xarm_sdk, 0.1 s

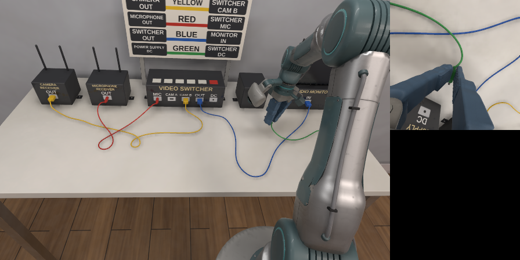R 553 97 62, -7 8 -99, -71 70 10, 7. Base. Camera -204 184 637, 71 19 -68, 31 -95 5
arm.set_servo_cartesian([552.6, 97.1, 62.1, 174.1, 0.3, -134.7])
arm.set_gripper_position(64)
base.move(0.0, 0.0, 0.0)

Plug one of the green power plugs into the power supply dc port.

arm.set_servo_cartesian([563.5, 108.8, 59.3, 176.0, 0.5, -142.5])
arm.set_gripper_position(36)
base.move(0.0, -0.2, 0.0)
